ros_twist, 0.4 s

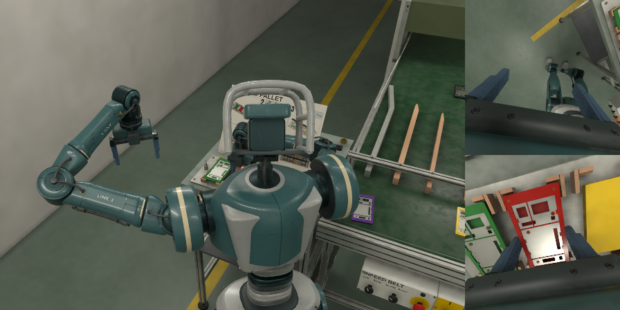R 504 -84 37, 1 -2 -100, -67 -74 1, 75. L 343 304 331, -1 0 -100, 0 -100 0, 110. Base. Camera -735 284 1121, 77 -20 -60, -26 -96 -1

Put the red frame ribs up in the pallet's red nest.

right_twist: {linear: {x: 0.000, y: 0.000, z: -0.001}, angular: {x: 0.00, y: 0.00, z: 0.00}}
right_gripper: {position: 0.087}
left_twist: {linear: {x: 0.000, y: 0.000, z: 0.000}, angular: {x: 0.00, y: 0.00, z: 0.00}}
left_gripper: {position: 0.110}
cmd_vel: {linear: {x: 0.000, y: 0.000}, angular: {z: 0.000}}
